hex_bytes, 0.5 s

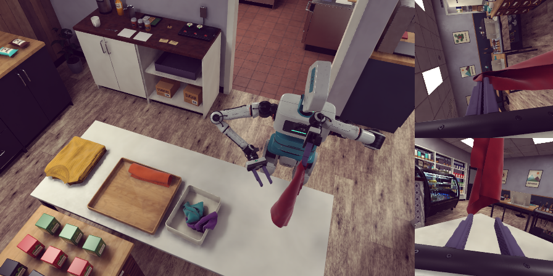R 345 1508 896, 31 3 -95, -95 0 -31, 51. L 423 1064 727, -40 18 -90, 7 98 16, 2. Base. Camera 1721, 0 77 64, 100 1 0

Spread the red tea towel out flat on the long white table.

86A64F9D06717EC7FD9A372685D8C180E40274CFC4800800800
